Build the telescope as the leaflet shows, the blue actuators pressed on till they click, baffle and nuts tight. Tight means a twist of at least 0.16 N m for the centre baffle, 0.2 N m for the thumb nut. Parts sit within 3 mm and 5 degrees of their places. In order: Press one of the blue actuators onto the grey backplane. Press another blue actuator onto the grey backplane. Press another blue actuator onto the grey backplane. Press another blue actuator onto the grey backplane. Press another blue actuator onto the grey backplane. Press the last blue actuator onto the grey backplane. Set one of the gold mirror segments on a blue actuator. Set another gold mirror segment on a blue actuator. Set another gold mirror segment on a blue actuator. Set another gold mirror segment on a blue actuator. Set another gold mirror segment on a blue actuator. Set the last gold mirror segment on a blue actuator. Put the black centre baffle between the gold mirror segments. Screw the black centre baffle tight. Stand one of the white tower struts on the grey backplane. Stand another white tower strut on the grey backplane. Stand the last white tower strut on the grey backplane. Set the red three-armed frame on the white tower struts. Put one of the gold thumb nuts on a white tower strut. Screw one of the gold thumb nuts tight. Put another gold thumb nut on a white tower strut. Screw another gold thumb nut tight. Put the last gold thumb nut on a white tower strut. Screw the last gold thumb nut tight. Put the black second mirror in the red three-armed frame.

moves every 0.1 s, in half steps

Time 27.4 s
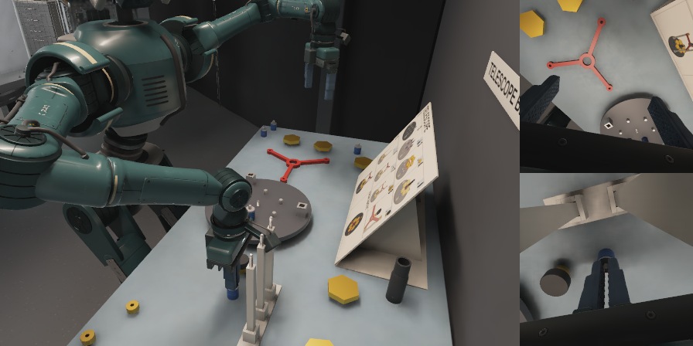C529 R489636381500600500466500406007e429551347 L545579509500600500535500406110e508528574

R491452516
R489436534
R493434554e511472505
R509444572500500500500e539470511
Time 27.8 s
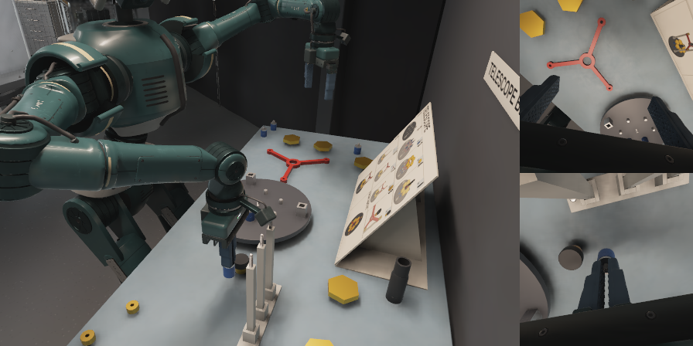C529 R487624388500600500466500406007e428547347 L545579509500600500535500406110e508528574

R525458584e565474521
R540474589e586478533
R550486587
R555494585501500498500
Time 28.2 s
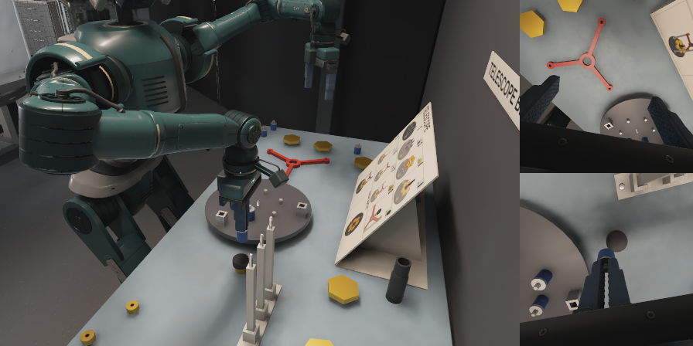C529 R495617406499600499467499406007e444542353 L545579509500600500535500406110e508528574

R555504587
R554510589
R550514587
R544514582e569504565
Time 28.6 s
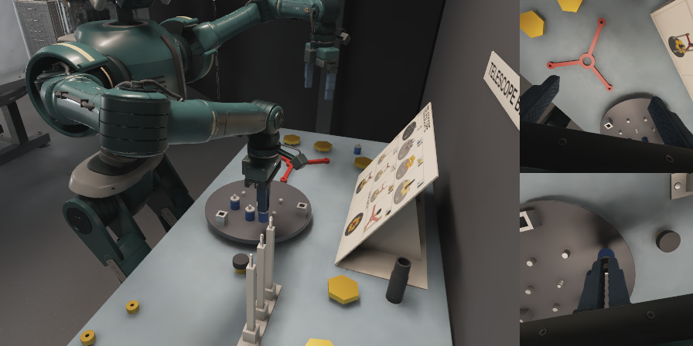C529 R505619425499600500466499406007e463544366 L545579509500600500535500406110e508528574

R535514573
R524510553
R514508533
R505502513
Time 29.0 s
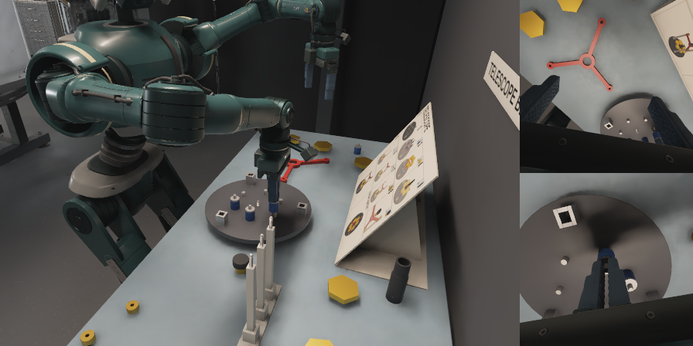C529 R511622436500600500466500406007e471545375 L545579509500600500535500406110e508528574

hold
hold
hold
R501504498
R502508501
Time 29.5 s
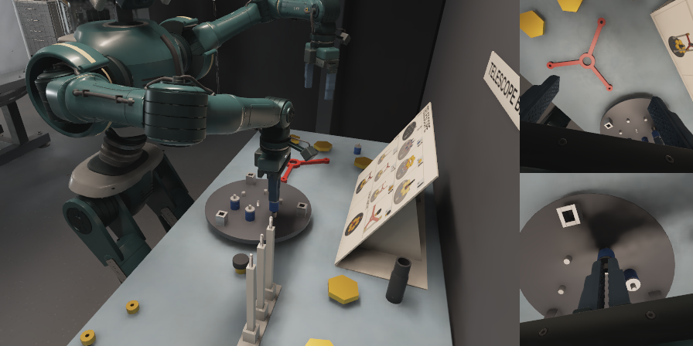C529 R511622437500600500466500406007e472545375 L545579509500600500535500406110e508528574

R502514501
R500520500
R500522500
R500520500
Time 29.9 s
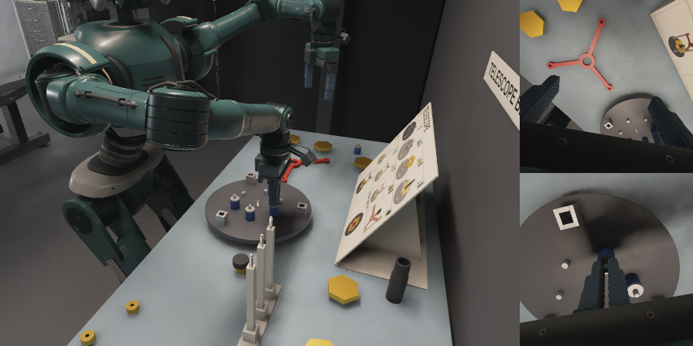C529 R511625437500600500466500406007e472547376 L545579509500600500535500406110e508528574

R501514498498500499500
hold
hold
hold
R501510498
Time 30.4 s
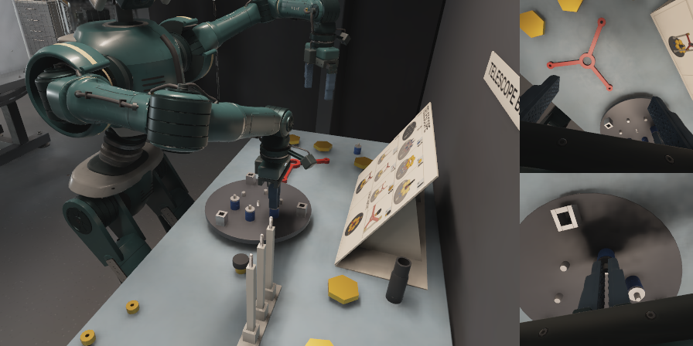C529 R511627437500600500466500406007e472548376 L545579509500600499535500406110e508528574

R501518498
R501524498
R501530498
hold
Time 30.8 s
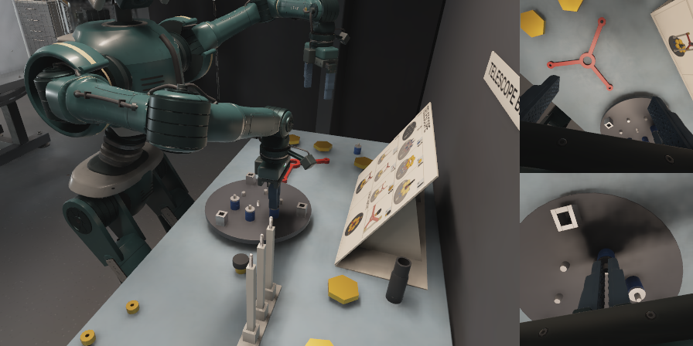C529 R511627437500600500466500406007e473548376 L545579509500600499535499406110e508528574

hold
R499522497
R499512497
R501504498
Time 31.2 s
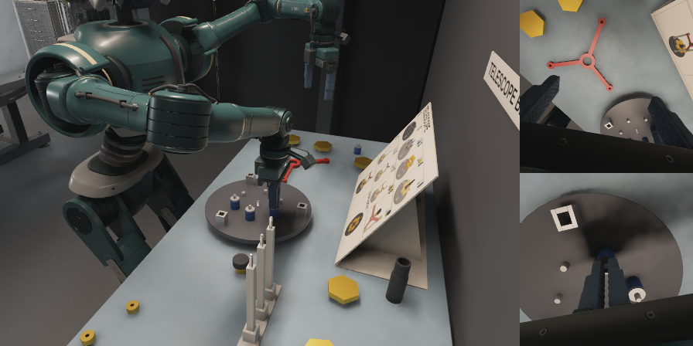C529 R511627437500600500466500406007e472548376 L545580509500600500535500406110e508528574

R501496498
R501494498
hold
hold
R501494498498500499519
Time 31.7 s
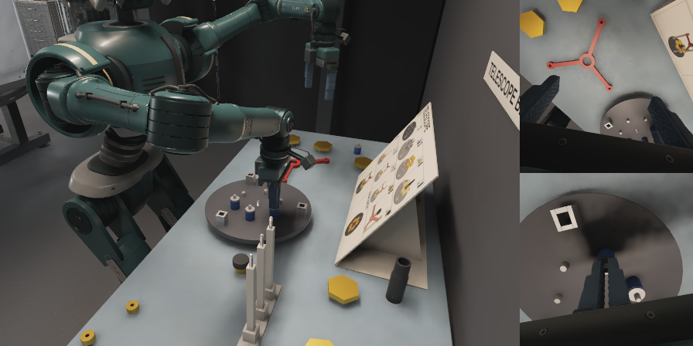C529 R511627437500600500466500406007e472548376 L545579509500600500535500406110e508528574

hold
hold
hold
R499502502
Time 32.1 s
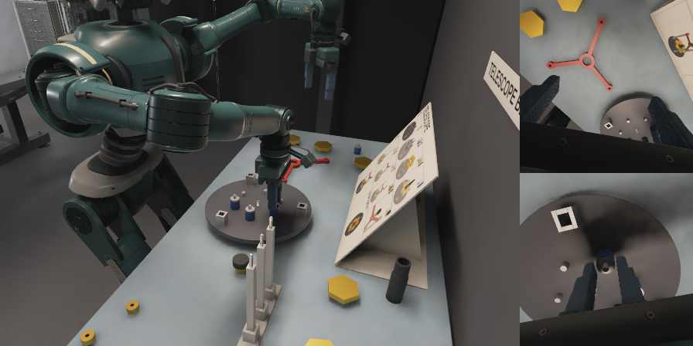C529 R511626437500600500466500406026e472547376 L545579509500600500535500406110e508528574

hold
hold
hold
R495480491500512500500 L516518512500496500460
R490458480500524500500 L537538526500492500460
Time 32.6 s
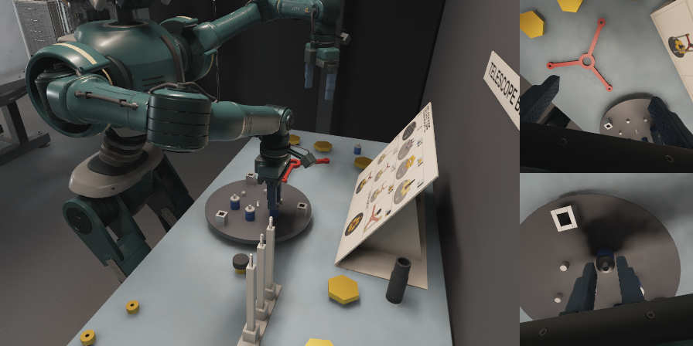C529 R511625436500600499464499407026e472547376 L546581510500600500536500407107e508529574

R482448459501542498500 L553554538500488500460e505518504
R472452436503558499500 L561564544500486500460e506518501
R463456419503568499500 L569568547501486498460
R461464414500568500500e426478440 L569568547501486498460
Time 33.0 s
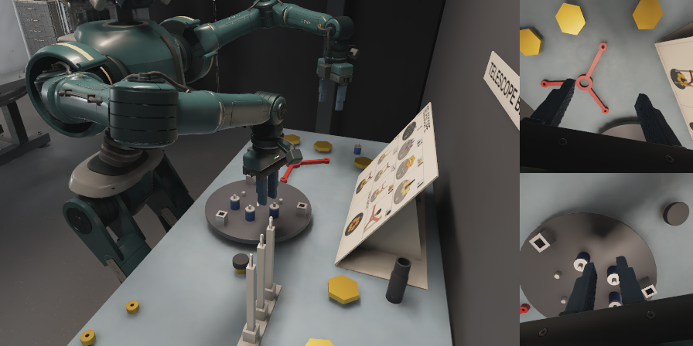C529 R505615424501600500431501427026e461541365 L559593518500600500544500410071e509533575

R460470411500568500500e420480443 L569568547501484498460
R460474411502568501500e416486448 L567570546500484500464
R459478408502568501500 L569570547500484500500
R459478406500568500500 L569568547501484498500
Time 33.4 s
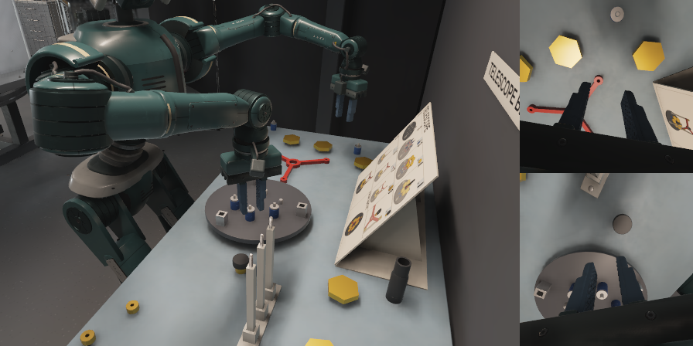C529 R497609405500600500405501469026e443538353 L573608528499600500554501416035e513539571

R461480407500568500500 L569568547501486498500
R461478407500568500500 L568568544501486498500
R463480408500568500500 L559558538499486497500
R464478411500566500500 L546546530499490497500
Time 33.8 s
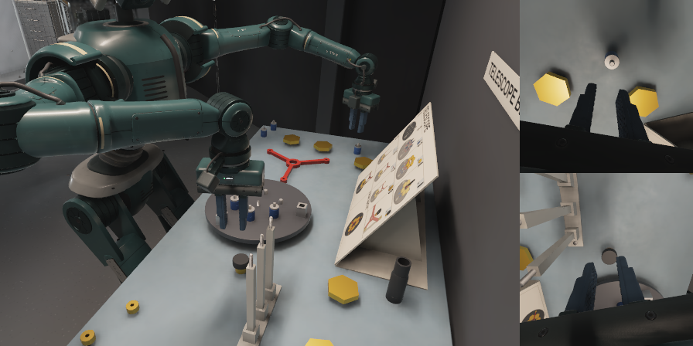C529 R489604385501600500402501519026e424540347 L586622538499600500563501422026e519547564

R469480424500556500500e438506491 L526524516
R477482441500544500500e453500496 L509508504500498500500
R486490467499524502500e477502498 L503500499
R495498487e494502499
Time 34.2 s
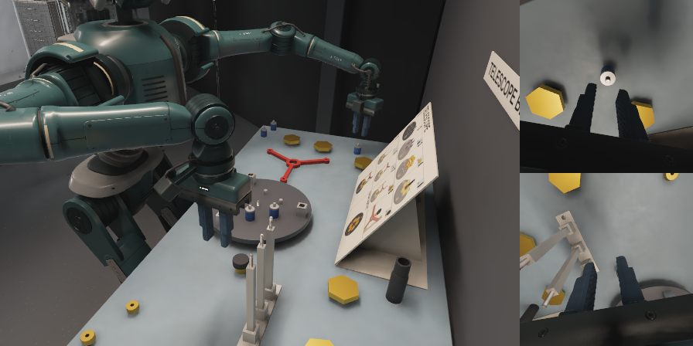C529 R484600373500600500413500549026e413542346 L590625540500600500565501424026e520550561

hold
R502500501498500499500
hold
hold
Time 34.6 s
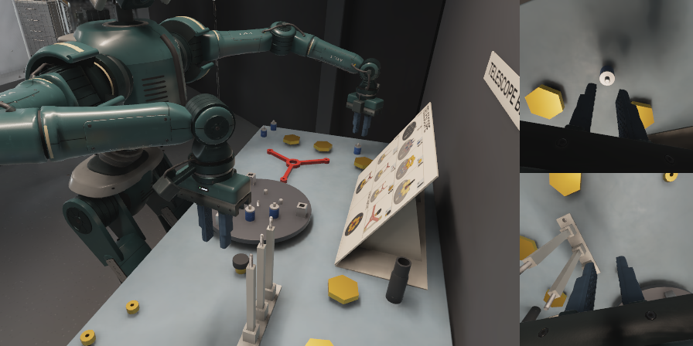C529 R484601372500600499413500550026e413541346 L590625540500600500565500424026e521550561

L502524501500500500489
L503546499
R500500500 L503556499
L502550501
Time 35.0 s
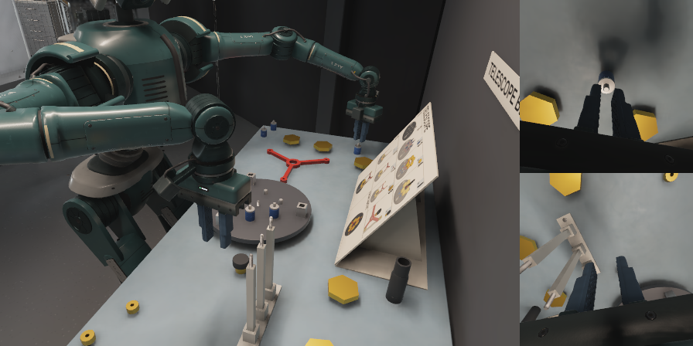C529 R484601372500600499413500549026e413541346 L590633540500600500565501424015e521554558

L500530500
hold
hold
L500502500500500500485
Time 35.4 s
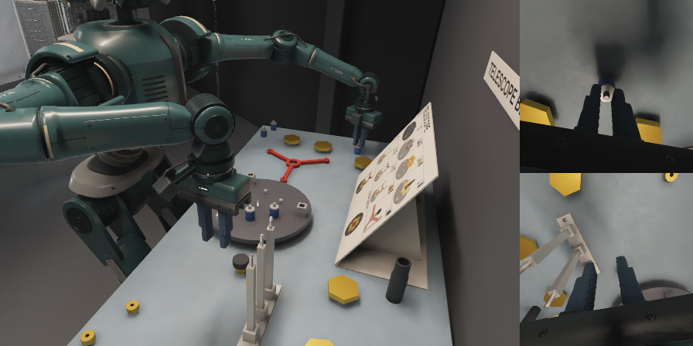C529 R484601372500600499413501549026e413541346 L590636540500600500565500424015e522556558

hold
hold
hold
hold
hold
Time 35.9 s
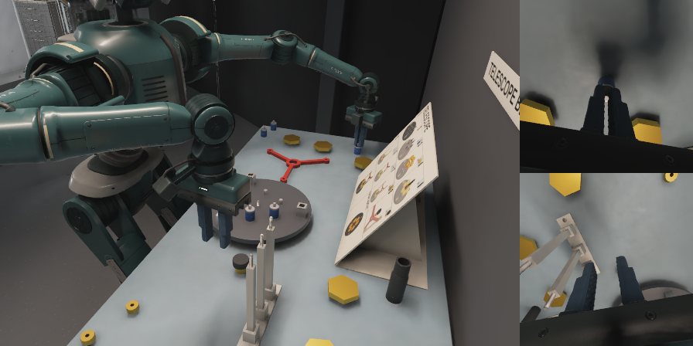C529 R484601372500600499413500549026e413541346 L590636540500600500565500424007e522556558

L492480494
L483462485
L464452468
L444460450e481456537
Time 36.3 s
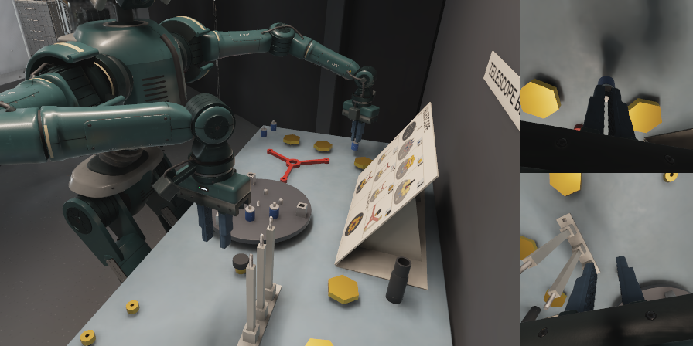C529 R484601372500600499413500549026e413541346 L585629535500600500565500424007e520551562

L430470437e481456531
L424476430e485468524
L422482426e488478516
L423484427e496482505
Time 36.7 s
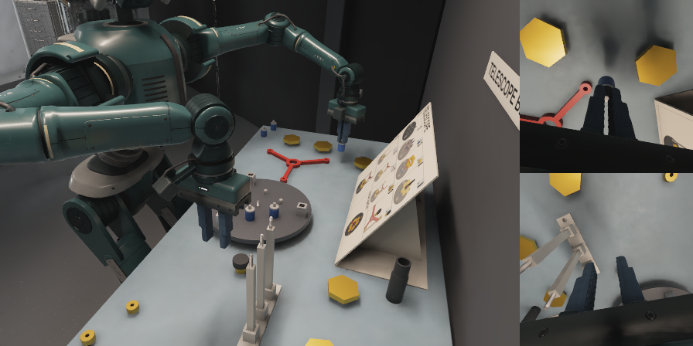C529 R484601372500600499413500549026e413541346 L569624521500600500565500424007e517544568

L423488427e498484499
L422488425500500500500e501482494
L422490425
L422492425
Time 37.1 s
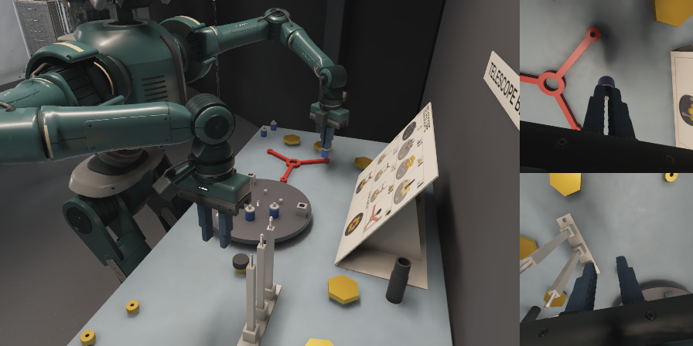C529 R484600372500600499413500549026e413541346 L553622505501600500565500424007e517541566

L424494425
L423496427
L424496425e517484453
L422496425
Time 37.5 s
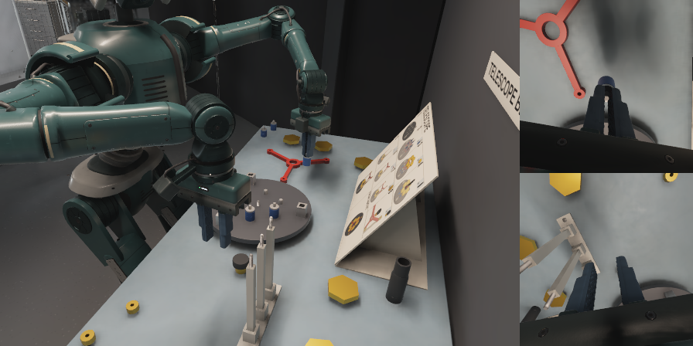C529 R484601372500600499413500549026e413541346 L536621490501600500565500424007e520538559

L424498425
L422498425500500500500
L422500425
L424502425e514492423
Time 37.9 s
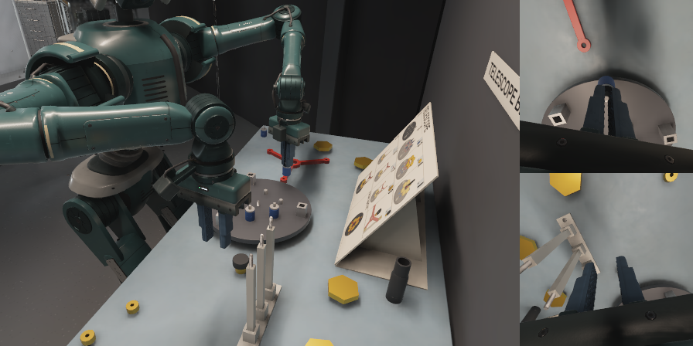C529 R484601372500600499413500549026e413541346 L520621474501600500565500424007e524536545

L429504430e509494418
L434504437e506496426
L454504457
L471504476
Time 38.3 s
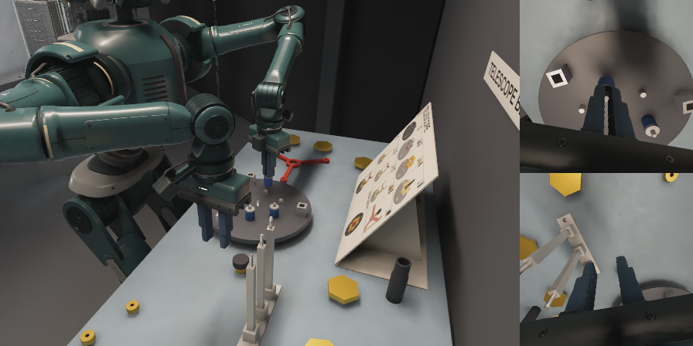C529 R484601372500600499413500549026e413541346 L508622462500600500565500424007e525535529

L489502491
hold
hold
hold
L500504496
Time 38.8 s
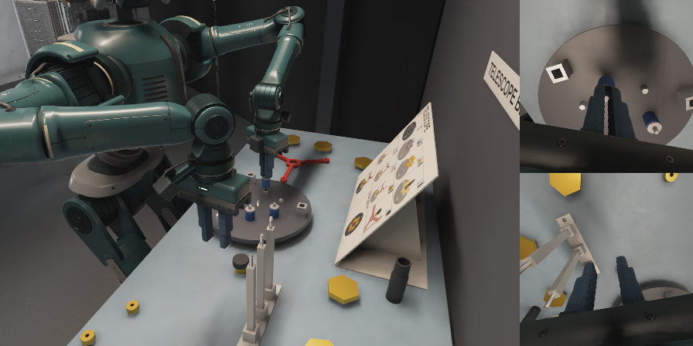C529 R484601372500600499413500549026e413541346 L507622462500600500565500424007e525536528

L499506493
hold
L501504498
L500510500
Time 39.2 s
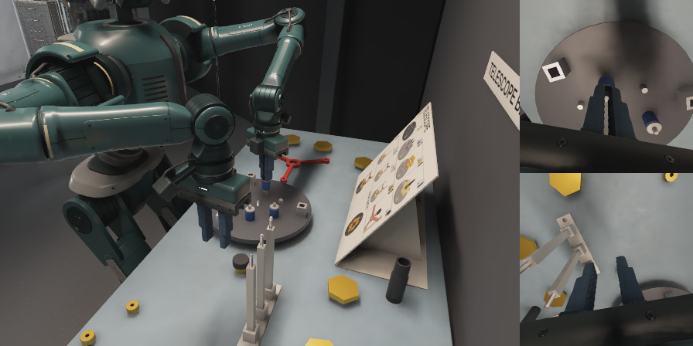C529 R484601372500600499413500549026e413541345 L507623461500600500565500424007e525536527

L500518500
L500522500
L500520500
L500514500
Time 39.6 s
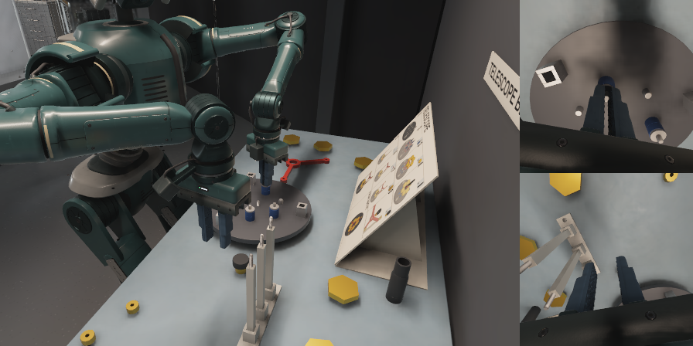C529 R484601372500600499413500549026e413541346 L507627461500600500565500424007e525539526

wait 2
L500510500
L500518500
L500524500
L502528501
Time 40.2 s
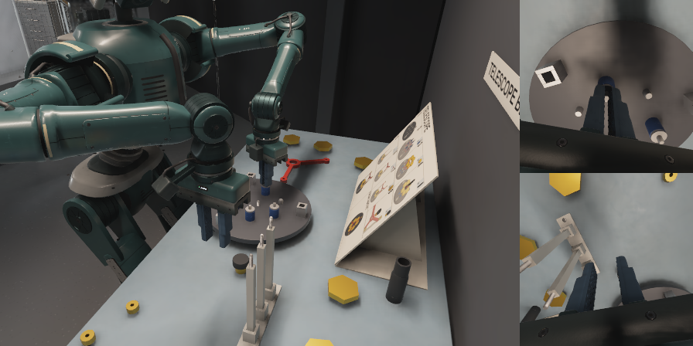C529 R484600373500600499413501549026e413541346 L507627461500600500565500424007e526539525

L502530501
L502528501
L502520501
L502512501
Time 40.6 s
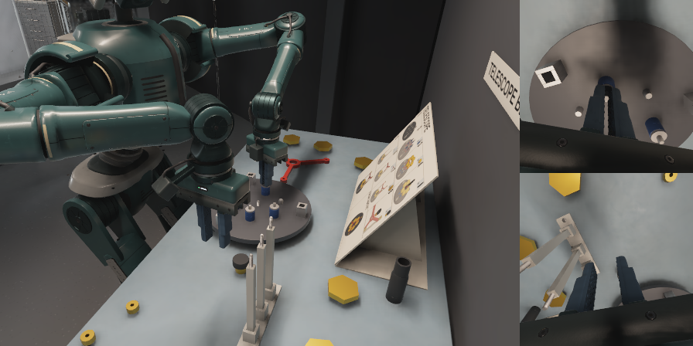C529 R484601373500600499413501549026e413541346 L507627461500600500565500424007e526539526

L502504501
L500496500
L500494500
hold
hold
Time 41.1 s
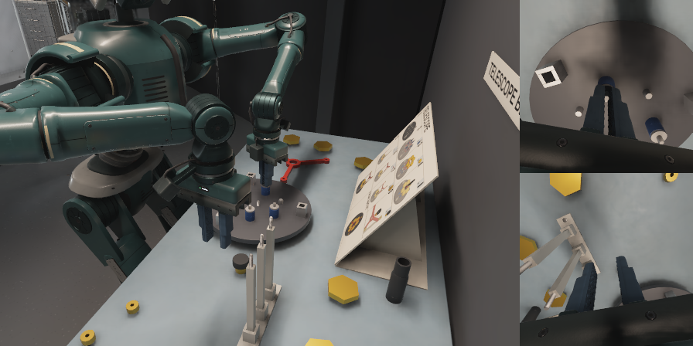C529 R484601372500600499413500549026e413541345 L507627461500600500565500424007e526539526

L500494500500500500519
hold
hold
hold
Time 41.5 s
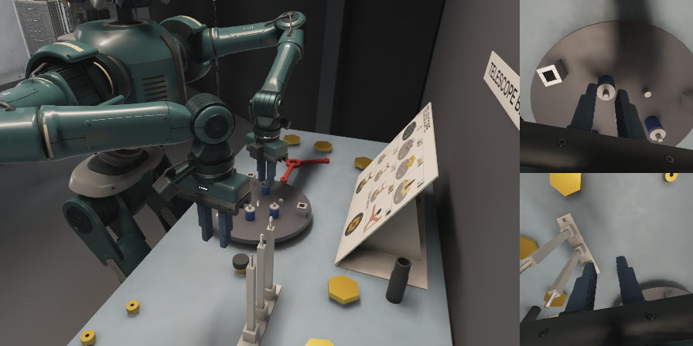C529 R484600372500600499413501549026e413541346 L507626461500600499565500424024e526539526

hold
hold
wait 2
L500480513
L503462532
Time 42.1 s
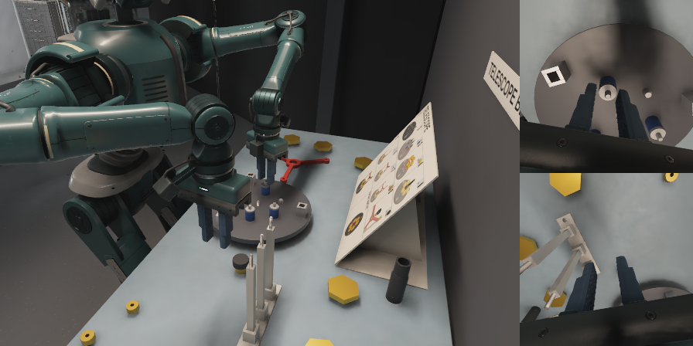C529 R484601372500600499413500549026e413541346 L507624463500600500565500424026e525538527

L506460562e491468568
L509472590
L509482610
L508490616
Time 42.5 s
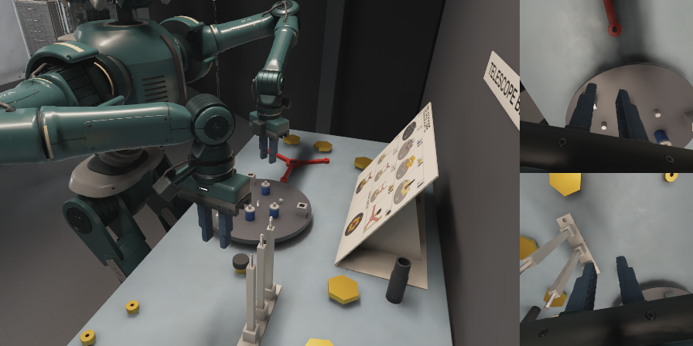C529 R484601372500600499413500549026e413541346 L509618479500600499565499424026e523533546

L509498619
L508502616
L508504616
L508506616e416556629
